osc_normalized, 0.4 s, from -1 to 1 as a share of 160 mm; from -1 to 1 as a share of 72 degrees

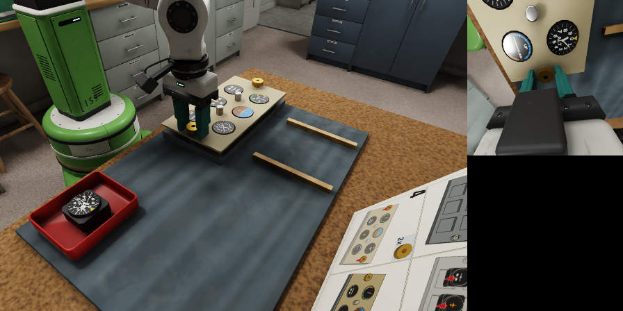R 731 -279 64, 0 0 -100, 100 -5 0, 40. Camera 1037 -670 421, -35 66 -66, 87 50 4

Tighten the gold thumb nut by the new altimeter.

[-0.005, 0.002, 0.003, 0.000, 0.001, 0.062, 0.24]
